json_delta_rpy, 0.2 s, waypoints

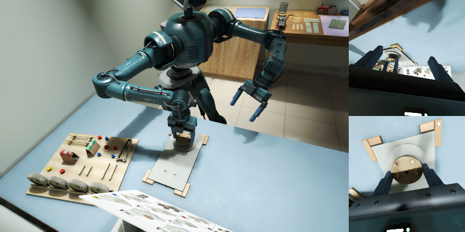R 382 -353 55, 0 0 -100, 87 49 0, 71. L 485 -108 129, -10 -56 -82, 98 -18 0, 110. Base. Camera 825 -676 712, -61 40 -69, 61 79 -9

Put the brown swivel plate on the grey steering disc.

{"right": {"position": {"x": -0.3, "y": 2.2, "z": -9.0}, "rotation": {"roll": 0.1, "pitch": -0.1, "yaw": 0.0}, "grip": 0.60}, "left": {"position": {"x": -0.4, "y": 0.3, "z": -1.8}, "rotation": {"roll": 0.1, "pitch": 0.1, "yaw": 0.0}}, "base": {"forward": -0.1, "left": 0.1, "turn_left": 0.0}}
